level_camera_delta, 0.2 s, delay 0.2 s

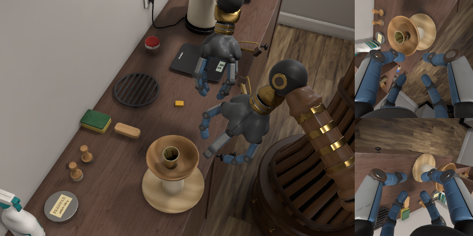R 112 922 826, -14 84 -53, -84 -38 -39, 52, tips 0 -36 179, 36 0 179, 0 36 179, -36 0 179. L 106 866 580, -47 88 -4, 57 34 75, 63, tips 0 42 179, 42 0 179, 0 -41 178, -41 0 179. Camera 1981, 0 79 61, 100 0 0

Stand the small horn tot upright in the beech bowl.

done
